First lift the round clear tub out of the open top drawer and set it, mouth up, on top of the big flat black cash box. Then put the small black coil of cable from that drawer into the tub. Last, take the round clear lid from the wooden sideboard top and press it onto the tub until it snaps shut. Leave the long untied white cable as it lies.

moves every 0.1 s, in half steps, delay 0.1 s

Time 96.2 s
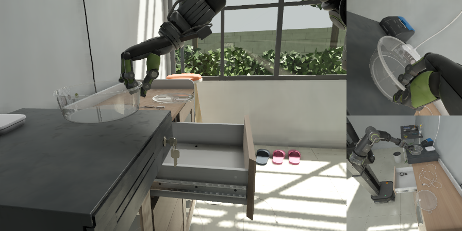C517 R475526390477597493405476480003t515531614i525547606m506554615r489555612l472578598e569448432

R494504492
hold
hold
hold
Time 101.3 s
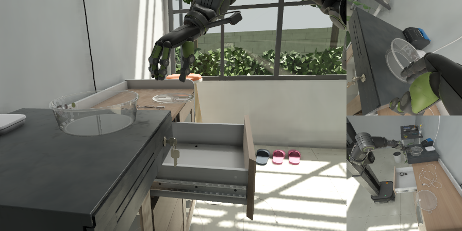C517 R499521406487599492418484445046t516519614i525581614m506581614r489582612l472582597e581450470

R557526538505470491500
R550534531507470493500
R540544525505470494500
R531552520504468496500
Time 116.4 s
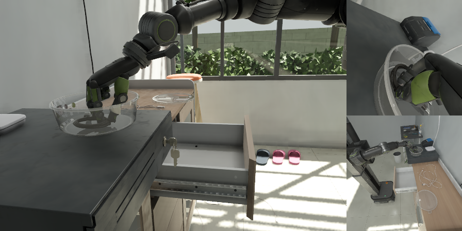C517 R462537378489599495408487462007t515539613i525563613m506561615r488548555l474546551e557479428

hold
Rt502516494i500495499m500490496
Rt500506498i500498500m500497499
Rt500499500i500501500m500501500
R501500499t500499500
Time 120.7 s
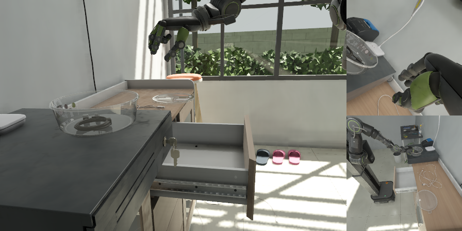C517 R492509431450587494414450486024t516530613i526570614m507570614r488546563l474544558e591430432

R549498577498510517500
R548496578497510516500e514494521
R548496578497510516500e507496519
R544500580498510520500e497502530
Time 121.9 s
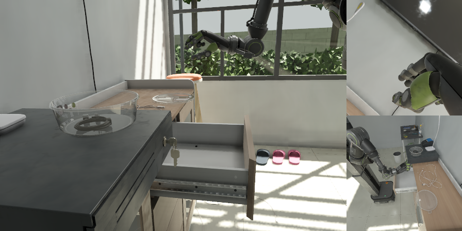C517 R515512484413549503451413500024t516530613i526570614m507570614r488546563l474544558e585442465

R529518588502506531500e503570581
R530518589502506531500
R530518586502506531500
R530518586502506531500e531582571
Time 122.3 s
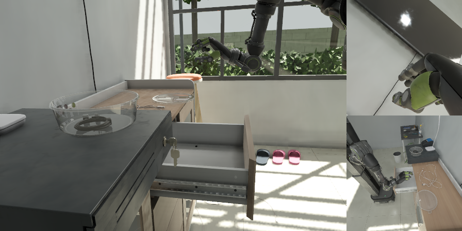C517 R520516503404529507471404500024t516530613i526570614m507570614r488546563l474544558e586457480

R528518585502506531500e556588575
R527518586500506533500e569594567
R527518586502506531500e549602547
R525516579501506528500
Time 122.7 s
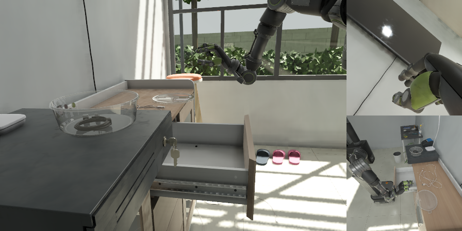C517 R525519519401509510491400500024t516530613i526570614m507570614r488546563l474544558e595471491

R522514568503506524500
R517510550502504518500
R510506531501504511500
R504502514499502507500
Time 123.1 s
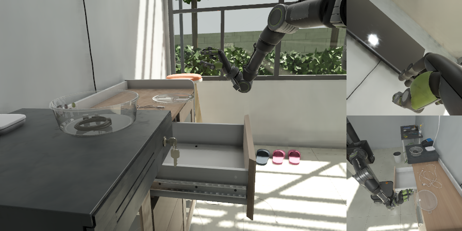C517 R530522533401492513507400498024t516530613i526570614m507570614r488546563l474544558e597490494

hold
hold
hold
hold
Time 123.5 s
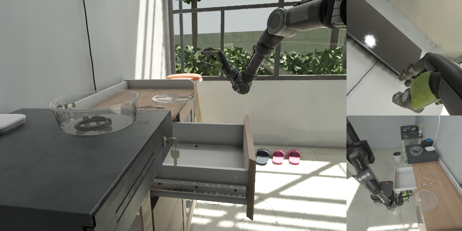C517 R530522534401491513509400499024t516530613i526570614m507570614r488546563l474544558e597491494

hold
R498498496
hold
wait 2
R500500497
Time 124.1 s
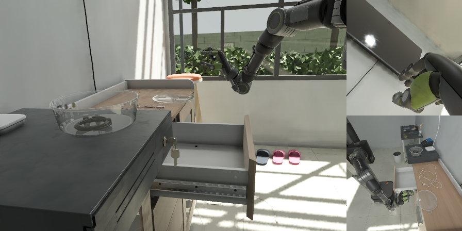C517 R529522533401491513509400499024t516530613i526570614m507570614r488546563l474544558e597491494

R500508497e503510500
R500520497e503522500
R501532499e501534501
R501542499e500544500
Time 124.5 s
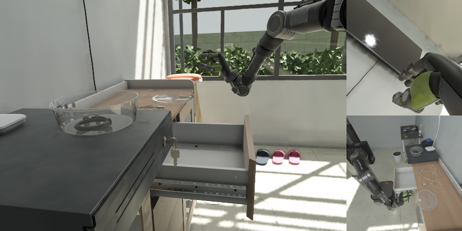C517 R529525533401491513509400499024t516530613i526570614m507570614r488546563l474544558e597493494

R501552499e499554499
R500560497e496562496
R500556497e497558497
R501548499e500550500
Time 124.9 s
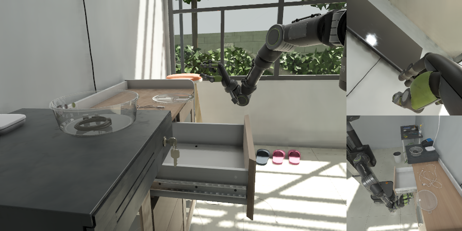C517 R529538533401491513509400499024t516530613i526570614m507570614r488546563l474544558e596507493

R501544499e500548500
R501544499e500548500
R500544497e500546500
R501544499e501546501
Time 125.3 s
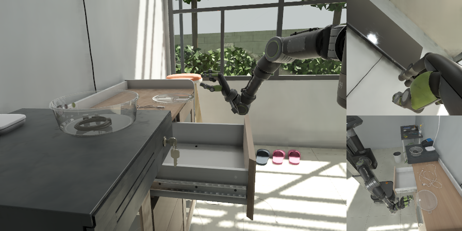C517 R529547533401491513509400499024t516530613i526570614m507570614r488546563l474544558e596515493

R501546499e501548501
R501544499e500548500
R500544497e500546500
R500544497e500546500
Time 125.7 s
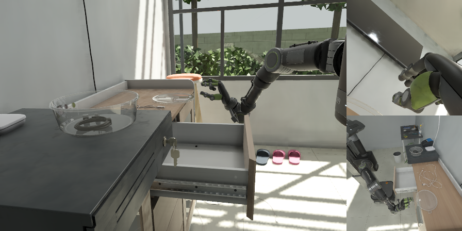C517 R529558533401491513509400499024t516530613i526570614m507570614r488546563l474544558e596527493

R500538500e503540503
R501528499e506530503
R501514499
hold
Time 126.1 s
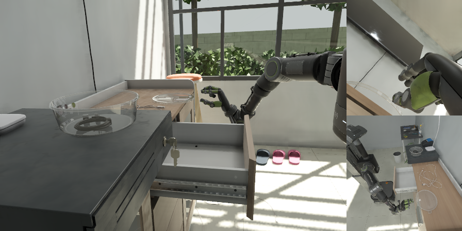C517 R529564533401491514509400499024t516530613i526570614m507570614r488546563l474544558e597532494

R500498497
hold
hold
R499500499t500498500i500502500m500502500
R494500500t500493500i500507500m500507500
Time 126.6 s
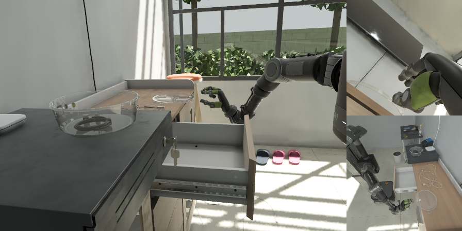C517 R529564533401491513509400499024t516530613i526570614m507570614r488546563l474544558e597533494

R489502501
R483502501
R479502503
R476502503
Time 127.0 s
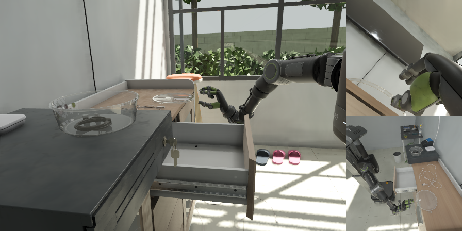C517 R527565534401491513509400499035t516524613i525573614m507577615r488546563l474544558e595535493

R473500503
R473500503
R473498503
R476498503
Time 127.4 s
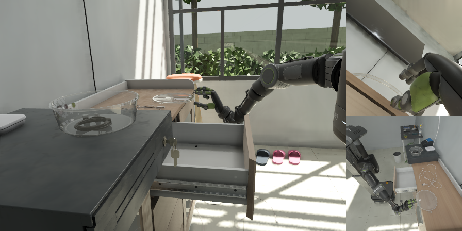C517 R521565535401491513509400499036t516523613i525574614m507577615r488546563l474544558e592539491

R477496501
R480496501
R486498501
R493498499
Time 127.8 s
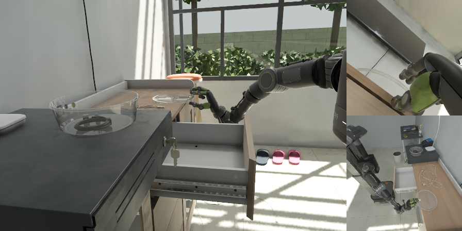C517 R517565535401491513509400499036t516523613i525574614m507577615r488546563l474544558e590542489

R497498497
hold
hold
R501498499
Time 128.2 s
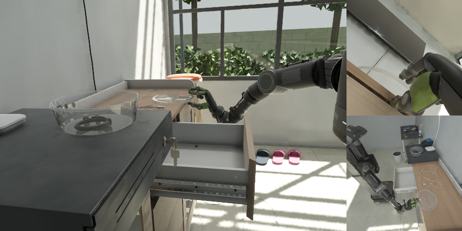C517 R515565536401491513509400499036t516523613i525574614m507577615r488546563l474544558e589543488

Rt500504500i500496500m500497500
R501496499t500506500i500494500m500494500
Rt500506500
R500496497t500505500i500495500m500494500
Rt500505500m500494500
Rt500505500i500496500m500494500
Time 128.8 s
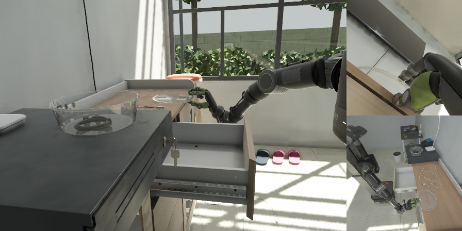C517 R515565536401491513509400499024t516529613i525568614m507571615r488546563l474544558e589542488

Rt500505500i501495499m500494500
Rt500505500i501496499m500494500
Rt500505500m500494500
Rt500505500m500494500
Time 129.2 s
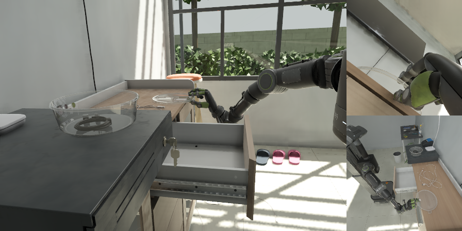C517 R515565536401491513509400499012t516535614i526562612m507564615r488546563l474544558e589542488

Rt500506500m500494500
Rt500506499m500494499
Rt500506499
Rt500501499m500498499
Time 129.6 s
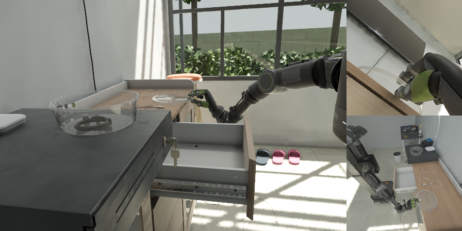C517 R515565536401491513509400499003t516540614i526560612m507557615r488546563l474544558e589542488

hold
Rt501506498i499502501m499495498
Rt503520492i498496499m499490495r500500498l500500498
Rt505531484i498489497m498484492
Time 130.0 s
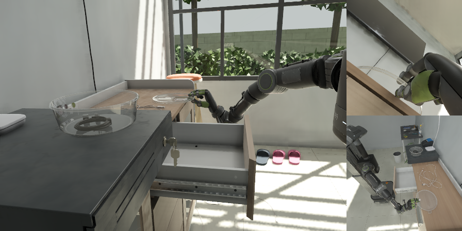C517 R515565536401491513509400499002t516541613i526561612m507557615r488546563l474544558e589542488

Rt506532482i498487496m497482490r500500498
Rt505531483i499488496m497480489r500500498l501500498
Rt506531483m497479489r500500498
Ri498489496r500500498l501500498
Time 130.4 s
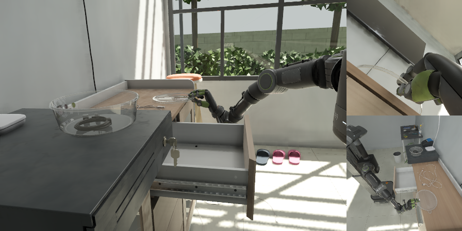C517 R515565536401491513509400499000t516545612i525558612m507557615r488546561l475544556e589542488

Rr500500498l500500498
hold
Rm497479488r500500498l500500498
R500498500
hold
Rr500500498
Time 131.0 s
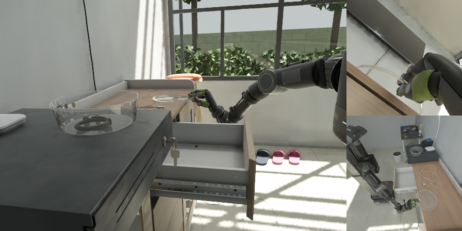C517 R515565536401490513509400499000t515544612i524558612m507557615r488546558l475544553e589543488

R501500499
hold
hold
R501494499
